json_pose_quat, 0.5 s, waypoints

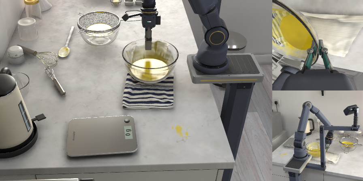R 330 -167 77, 0 23 -97, 0 -97 -23, 7. Camera 441 1156 879, -4 -79 -62, -100 4 0
{"arm": {"position": [0.330, -0.167, 0.077], "rotation": [0.116, -0.993, 0.001, -0.001], "gripper": 0.007}}

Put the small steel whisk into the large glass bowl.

{"arm": {"position": [0.330, -0.166, 0.077], "rotation": [0.124, -0.992, 0.001, 0.000], "gripper": 0.040}}
